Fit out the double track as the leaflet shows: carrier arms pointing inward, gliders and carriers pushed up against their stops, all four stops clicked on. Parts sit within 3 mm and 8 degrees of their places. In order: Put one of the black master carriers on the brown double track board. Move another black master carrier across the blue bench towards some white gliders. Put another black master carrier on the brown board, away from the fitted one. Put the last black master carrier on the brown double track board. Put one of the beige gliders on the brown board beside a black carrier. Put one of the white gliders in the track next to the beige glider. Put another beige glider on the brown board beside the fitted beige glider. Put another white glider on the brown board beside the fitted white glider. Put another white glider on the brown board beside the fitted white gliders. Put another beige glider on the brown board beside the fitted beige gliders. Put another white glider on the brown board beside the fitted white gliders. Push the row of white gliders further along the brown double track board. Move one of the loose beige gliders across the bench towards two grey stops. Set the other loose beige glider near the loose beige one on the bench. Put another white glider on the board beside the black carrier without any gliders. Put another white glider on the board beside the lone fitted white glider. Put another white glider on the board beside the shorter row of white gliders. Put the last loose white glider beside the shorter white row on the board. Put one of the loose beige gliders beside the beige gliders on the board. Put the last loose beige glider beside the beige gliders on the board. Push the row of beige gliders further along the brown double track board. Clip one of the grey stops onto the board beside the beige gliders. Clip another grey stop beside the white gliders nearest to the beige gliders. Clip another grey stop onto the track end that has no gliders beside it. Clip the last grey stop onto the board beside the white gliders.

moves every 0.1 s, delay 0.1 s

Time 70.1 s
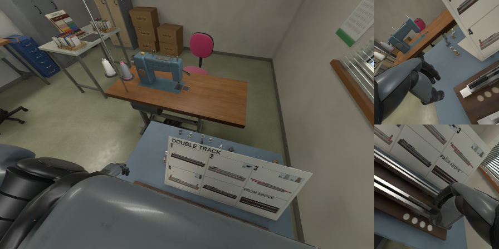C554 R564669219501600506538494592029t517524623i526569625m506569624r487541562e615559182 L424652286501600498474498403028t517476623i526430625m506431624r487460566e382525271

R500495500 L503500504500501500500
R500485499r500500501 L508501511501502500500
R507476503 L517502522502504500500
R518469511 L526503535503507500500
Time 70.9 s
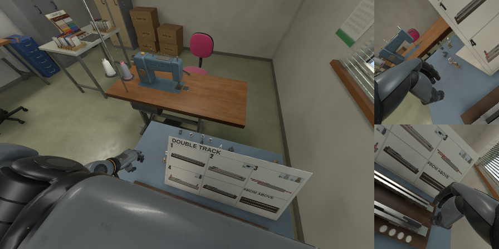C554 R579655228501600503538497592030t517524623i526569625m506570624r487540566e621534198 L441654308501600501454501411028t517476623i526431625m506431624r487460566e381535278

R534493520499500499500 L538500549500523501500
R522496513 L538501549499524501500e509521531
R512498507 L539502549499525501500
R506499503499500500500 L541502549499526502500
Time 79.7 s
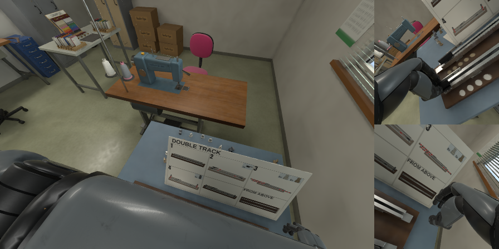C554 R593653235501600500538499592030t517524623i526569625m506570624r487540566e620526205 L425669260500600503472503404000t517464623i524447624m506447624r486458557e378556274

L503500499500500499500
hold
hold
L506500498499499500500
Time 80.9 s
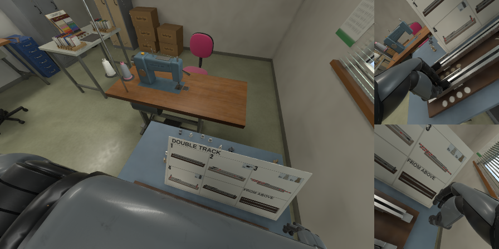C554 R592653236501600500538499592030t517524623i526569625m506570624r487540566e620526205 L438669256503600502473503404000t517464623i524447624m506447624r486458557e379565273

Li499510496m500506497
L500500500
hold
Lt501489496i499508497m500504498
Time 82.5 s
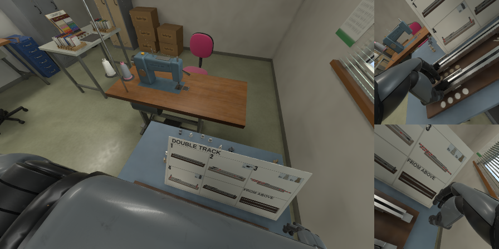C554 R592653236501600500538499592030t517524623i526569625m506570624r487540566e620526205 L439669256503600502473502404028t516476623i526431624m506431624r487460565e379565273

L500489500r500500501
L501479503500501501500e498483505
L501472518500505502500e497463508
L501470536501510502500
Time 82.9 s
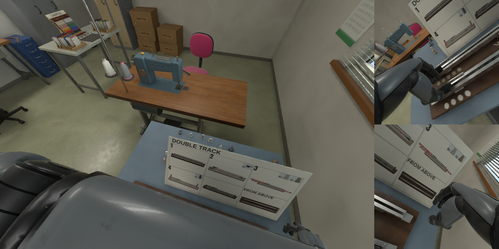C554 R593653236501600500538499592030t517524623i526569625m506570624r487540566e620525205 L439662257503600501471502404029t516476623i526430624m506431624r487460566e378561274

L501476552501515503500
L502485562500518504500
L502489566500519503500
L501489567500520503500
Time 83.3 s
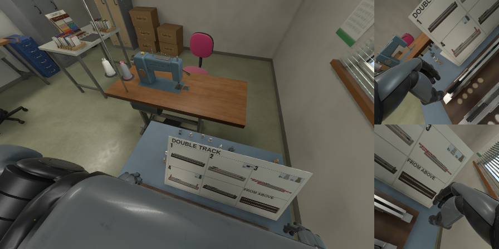C554 R592652235501600500538499592030t517524623i526569625m506570624r487540566e620525205 L440653280497600502450500413029t516476623i526430624m506431624r487460566e379537275

L502492568499519503500
L505495567498517503500
L507501559495513502500
L508505550493511501500
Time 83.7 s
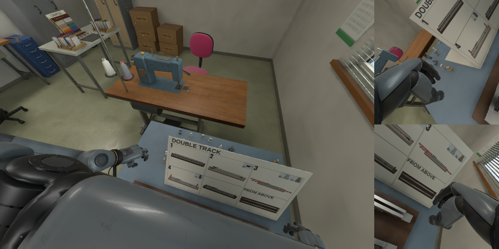C554 R592652236501600500538499592030t517524623i526569625m506570624r487540566e620525205 L442651312493600499428494431029t516476623i526430625m506431624r487460566e382530276

L510507544493511501500
L519511539493516500500
L531515530493522499500
L537512507498527496500
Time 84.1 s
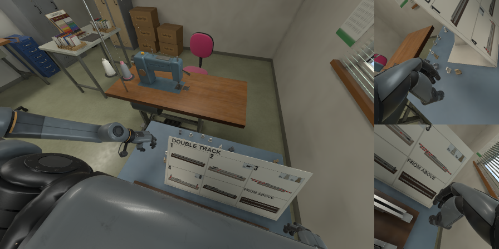C554 R593652236501600500538499592030t517524623i526569625m506570624r487540566e620525205 L449655327492599491416488448029t516476623i526430625m506431624r487460566e382538284

L537507487505528494500e501529506
L531511478507524493500
L523517482505518494500
L513520490503510497500
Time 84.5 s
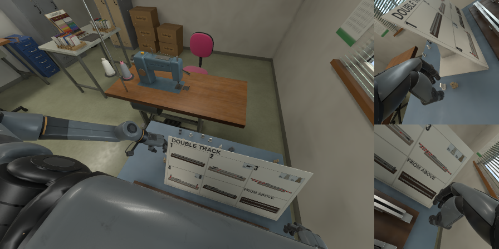C554 R592652236501600500538499592030t517524623i526569625m506570624r487540566e620524205 L464659323497600498402497483029t516476623i526430625m506431624r487460566e383552289

L504518497
L500510499
L500503499
L500500499
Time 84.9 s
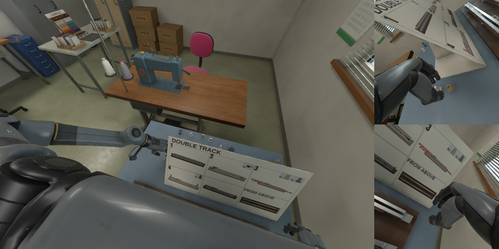C554 R593652235501600500538499592030t517524623i526569625m506570624r487540566e620524205 L466665321499600499401499488029t516476623i526430625m506431624r487460566e384560289

hold
hold
hold
Re502502494 L501507497
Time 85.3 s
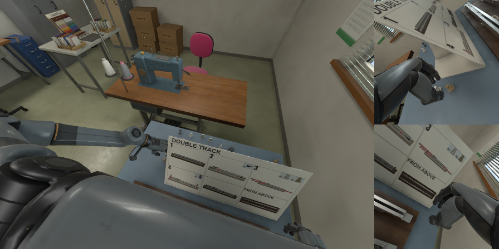C554 R593652235501600500538499592030t517524623i526569625m506570624r487540566e620524205 L466665321499600500401499488029t516476623i526430625m506431624r487460566e384560290

L503514494
L503519493499499500500
L502520493
L502516495
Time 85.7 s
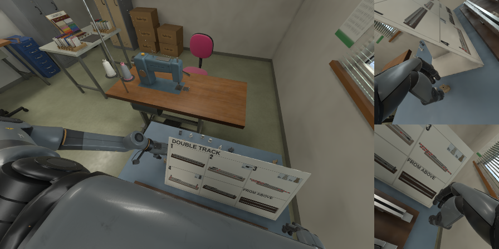C554 R592654236501600500538499592030t517524623i526569625m506570624r487540566e620527204 L467674319499600499401499487029t516476623i526430625m506431624r487460566e386566290

L501511498
L501505499
L500501499
hold
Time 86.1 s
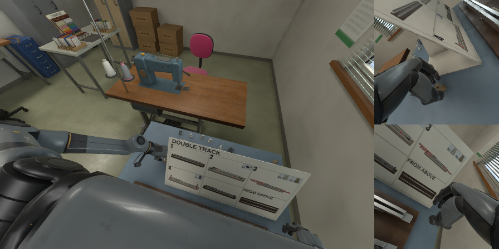C554 R593654235501600500538499592030t517524623i526569625m506570624r487540566e620527204 L467678318499600499401499487029t516476623i526430625m506431624r487460566e387570289

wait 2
Lt500496500i500504500m500504500
hold
Li500504500m500504500
Lt500497500i500505500m500504500
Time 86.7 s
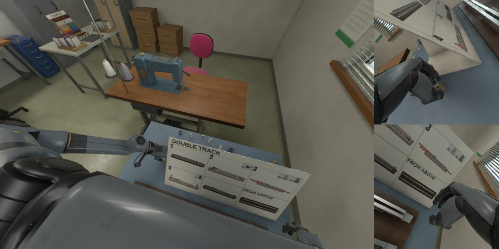C554 R593654235501600500538499592030t517524623i526569625m506570624r487540566e620527204 L467678318499600499401499487022t517473623i525434625m506434624r487460566e387570289

Lm500504500
Lt500497500i500505500m500504500
Lt500497500i500505500m500504500
Lt500497500i500505500m500504500
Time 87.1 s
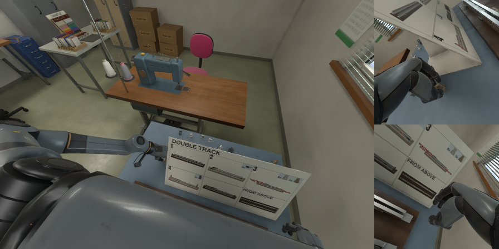C554 R593654235501600500538499592030t517524623i526569625m506570624r487540566e620527204 L467678318499600499401499487015t517470623i525439625m506439624r487460566e387570289

Lt500497500i500505500m500504500
Lt500497500i500505500m500504500
Lt500497500i500505500m500504500
Lt500497501i500505500m500504501
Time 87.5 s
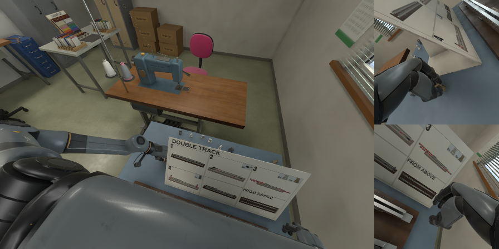C554 R592654235501600500538499592030t517524623i526569625m506570624r487540566e620527204 L467678318499600499401499487007t517467623i524444625m506443624r487460566e387570290

Lt500496500m500505500
Lt501498499i500502499m500501499
Lt501492497i500504498m500502498r500499498
Lt502487495i500506497m500504497r500500497
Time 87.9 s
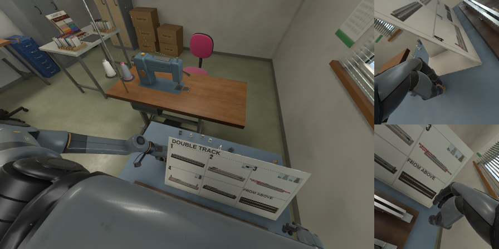C554 R592654236501600500538499592030t517524623i526569625m506570624r487540566e620527204 L467678318499600499401499487002t517466624i524447625m506446625r487460566e387570290

L499495501t501488496
L498487503t501488496i499507497m500506497r500500497
L495474505r500500497
L493461506r500500497
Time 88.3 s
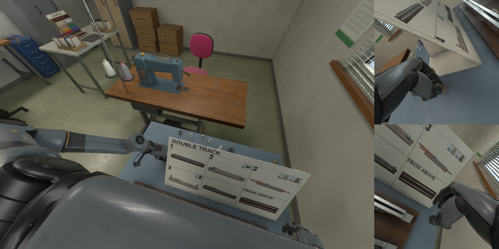C554 R593654235501600500538499592030t517524623i526569625m506570624r487540566e620527204 L467675319499600499401499487001t517464623i524447624m506446624r487460563e386568290

L486457512501494501500r500500497
L476463519501485503500
L469475518501477504500r500499497
L467488509501473504500
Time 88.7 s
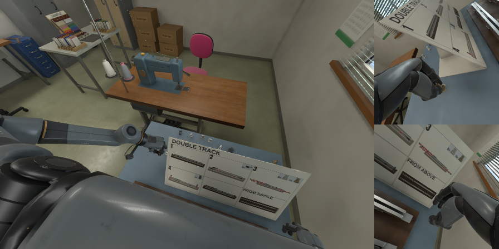C554 R592654236501600500538499592030t517524623i526569625m506570624r487540566e620527204 L460659324497600500403497477001t516464623i524447624m506446624r487460559e382551287

L470495494501472503500
L476497477502474501500r500499499
L479497464502475499500
L479498452503474498500
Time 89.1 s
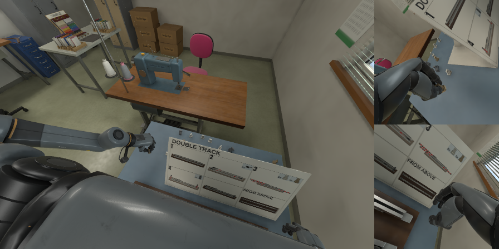C554 R593654235501600500538499592030t517524623i526569625m506570624r487540566e620527204 L446655320493600499423494437001t516464623i524447624m506446624r487458557e381536279

L478498443503472498500
L480500440503471497500
L482503443503471497500
L483509448502472496500
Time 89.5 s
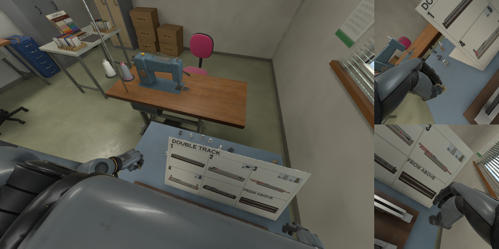C554 R592654236501600500538499592030t517524623i526569625m506570624r487540566e620527204 L438654299497600502450500413001t516464623i524447624m506446624r487458557e381532275

L485515453501473496500
L490525467500481498500
L496532482500490499500
L501528493500496500500
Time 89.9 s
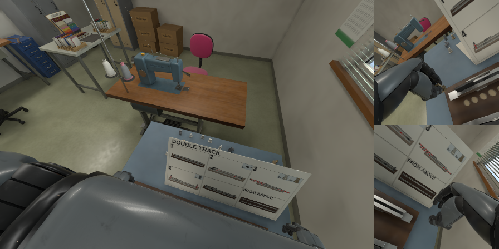C554 R593654236501600500538499592030t517524623i526569625m506570624r487540566e620527204 L432660280501600504485504401000t516464623i524447624m506446624r487458557e377544272

L503519498
L502509500
hold
L500500500
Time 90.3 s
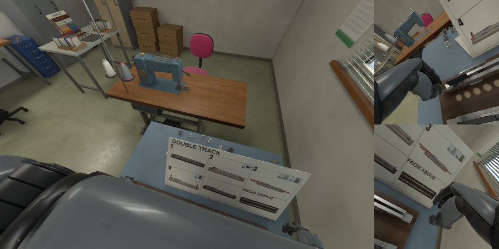C554 R593654235501600500538499592030t517524623i526569625m506570624r487540566e620527204 L432669278501600504489504401000t516464623i524447624m506446624r487458557e377555269

hold
hold
L501501500500502499500
L502503500499505498500
L502504500499506498500
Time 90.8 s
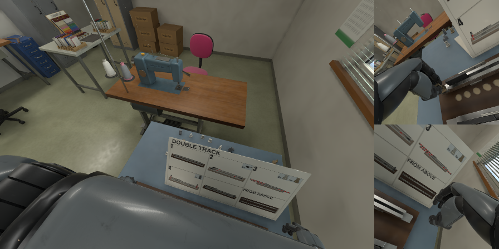C554 R593654235501600500538499592030t517524623i526569625m506570624r487540566e620527204 L433669278502600504488504401000t516464623i524447624m506446624r487458557e377555270

L502503500499505499500
L503502500
hold
hold
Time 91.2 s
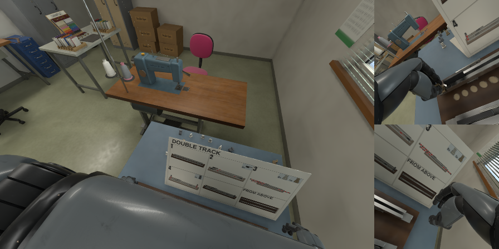C554 R593654235501600500538499592030t517524623i526569625m506570624r487540566e620527204 L434670278504600502481503402000t516464623i524447624m506446624r487458557e377554270

hold
Lt501494498i500504499m500503499r500499500
Lt500499500i500501500m500501500r500499500
Lt500501500i500499500m500499500r500501500
Lt500501500i500498500m500498500r500501500
Lt500502500i500498500m500497500
Lt500502500i500497500m500497500
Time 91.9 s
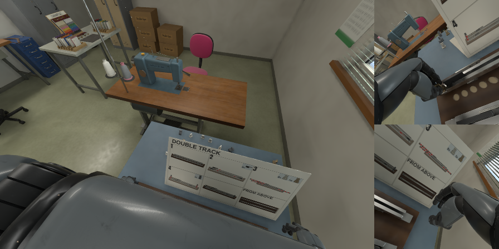C554 R592654236501600500538499592030t517524623i526569625m506570624r487540566e620527204 L434670278504600502481503402004t516466623i524446625m506445624r487458557e377555270

Lt500508500i501489500m500490500r500501503
Lt500511500i501486500m500487500r500501505
Lt500508500r500502506
Lr500501506
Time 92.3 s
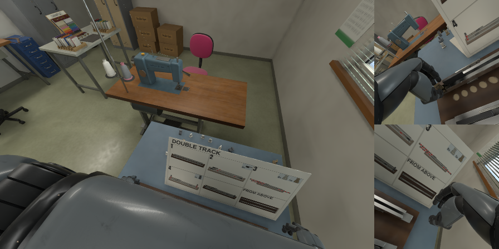C554 R592654236501600500538499592030t517524623i526569625m506570624r487540566e620527204 L434671278504600502481503402024t516474623i525434625m506434624r487460560e377555270

Lr500500505
Li500499500
L497500501500501500500
L490499504498504501500
